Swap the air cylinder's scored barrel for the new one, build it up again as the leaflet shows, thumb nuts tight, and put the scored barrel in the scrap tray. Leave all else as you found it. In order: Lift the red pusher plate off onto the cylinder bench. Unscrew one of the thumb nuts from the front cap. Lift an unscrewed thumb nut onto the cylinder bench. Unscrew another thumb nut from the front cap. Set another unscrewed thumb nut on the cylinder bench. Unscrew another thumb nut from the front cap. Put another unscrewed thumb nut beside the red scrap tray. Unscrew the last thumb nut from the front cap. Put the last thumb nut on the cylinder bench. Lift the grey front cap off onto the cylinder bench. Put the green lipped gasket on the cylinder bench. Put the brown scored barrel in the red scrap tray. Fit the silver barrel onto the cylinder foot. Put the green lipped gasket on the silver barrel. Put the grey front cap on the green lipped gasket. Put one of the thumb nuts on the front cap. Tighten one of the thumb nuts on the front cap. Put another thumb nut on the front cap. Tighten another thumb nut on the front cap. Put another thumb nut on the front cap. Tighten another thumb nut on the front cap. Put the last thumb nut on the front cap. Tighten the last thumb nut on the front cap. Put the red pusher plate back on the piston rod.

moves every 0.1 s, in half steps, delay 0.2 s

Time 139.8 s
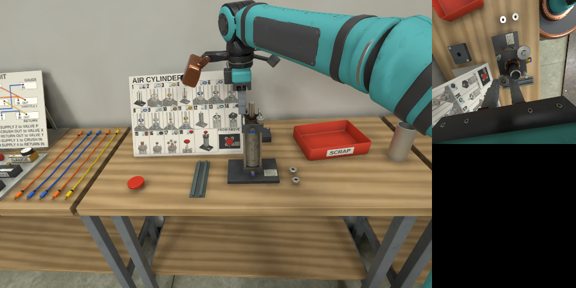C534 R512581410500600500479500402032

R504496500500650500500
R506496501500650500500
R507496500500648500500
R507498500501648498500
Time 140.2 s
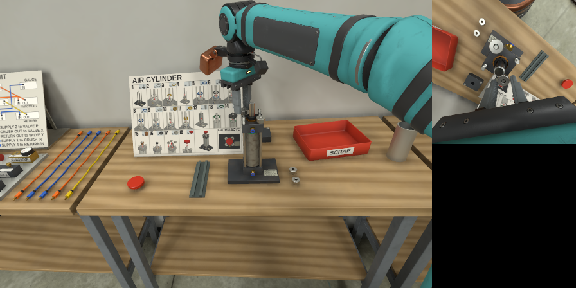C534 R512582411500600500414499449028

R504498498501600498497
R501498498501512498500
R499498497500426500492
R497498498500376500500
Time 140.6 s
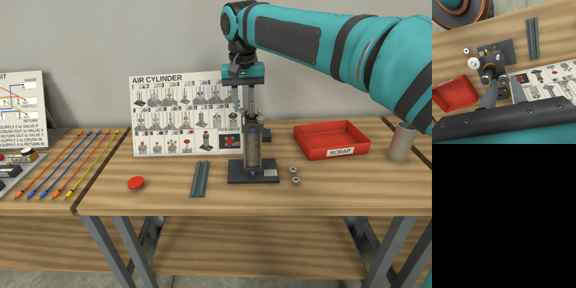C534 R513581411500600500402500517025

R498498496500356500500
R498498496500352500500
R499498495500350500494
R499498495500350500500
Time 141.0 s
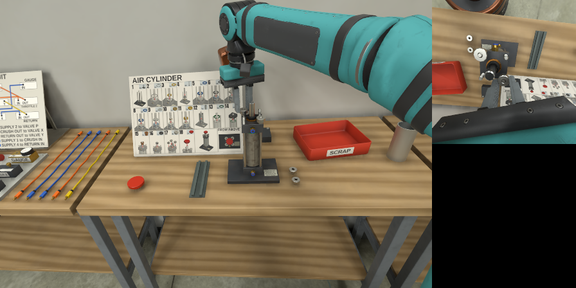C534 R512581411500600500410500456023

R500498493499350502500
R500498493499352502500
R500498496499402502490
R501498498500490500500
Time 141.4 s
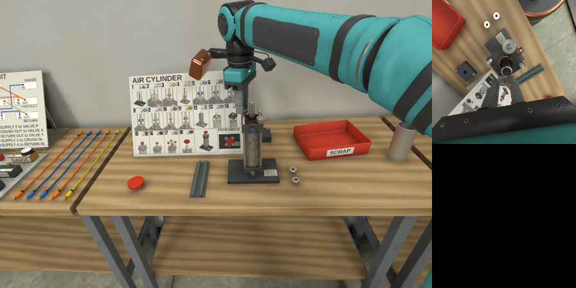C534 R512581410500600500473500404022

R502498501499574502510
R503498502500622500506
R503498502500642500500
R503498502500648500500
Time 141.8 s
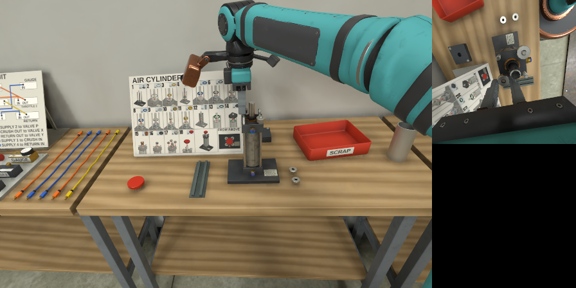C534 R512581410500600500479500402031

R504498500500650500500
R506498501500650500500
R507498500500648500500
R507498500500648500500
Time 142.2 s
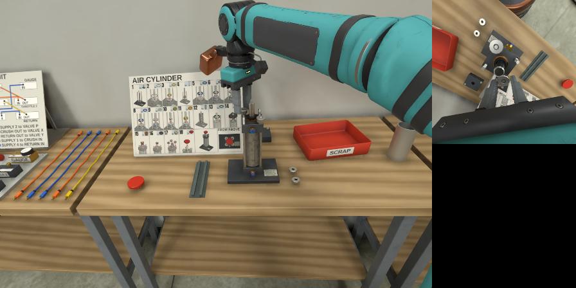C534 R512582411500600500414500449028

R504496498501598498497
R501496498501510498500
R499498497501426498492
R497498498500376500500
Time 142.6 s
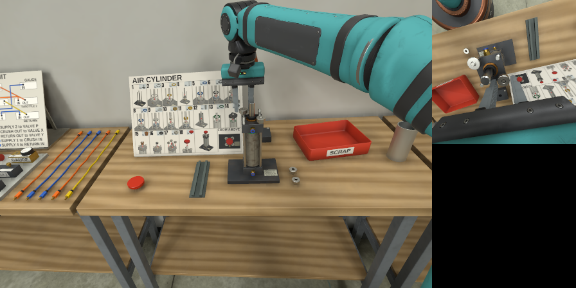C534 R513581411500600500401500517025

R498498496500358500500
R498498496500352500500
R499498495502350501494
R499498495499350502500
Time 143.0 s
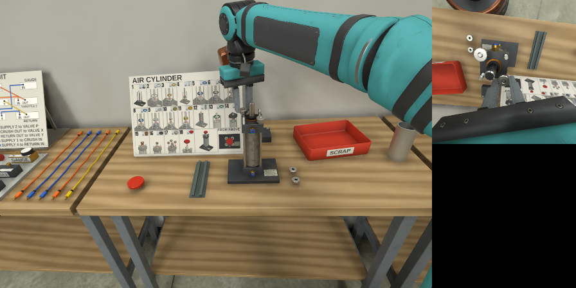C534 R512581411500600500410500455023

R500498493499352502500
R500498493499352502500
R500498496499402502490
R501500498500490500500
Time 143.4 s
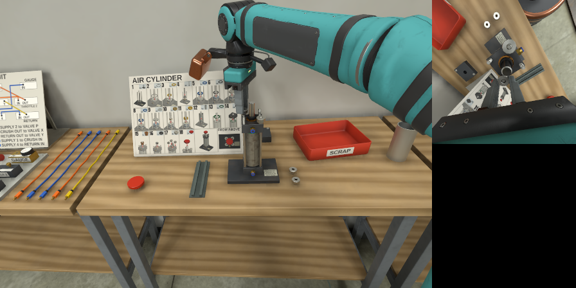C534 R512581410500600500473500404022

R502500501500574500510
R503500502500622500506
R503498502499642502500
R504496500499648502500
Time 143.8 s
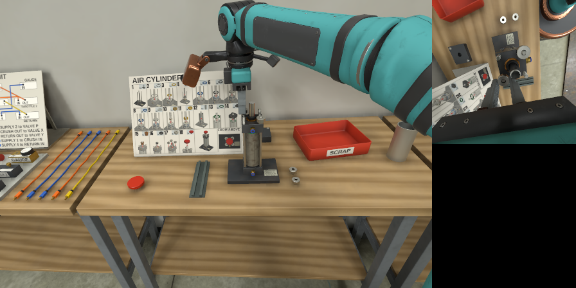C534 R512582410500600500479500402032

R504496500500650500500
R506498501500650500500
R506498501501648498500
R507498500501648498500
